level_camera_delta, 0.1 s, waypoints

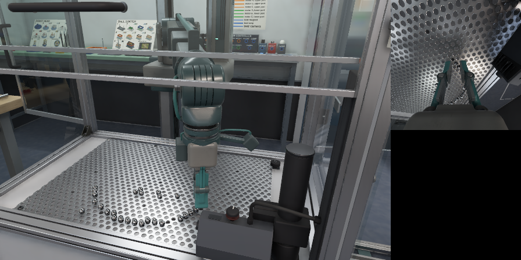R 10 342 459, 0 100 0, 8 0 -100, 19. Camera 382, 0 39 92, 100 0 0

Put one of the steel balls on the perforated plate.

R500521500500500500500
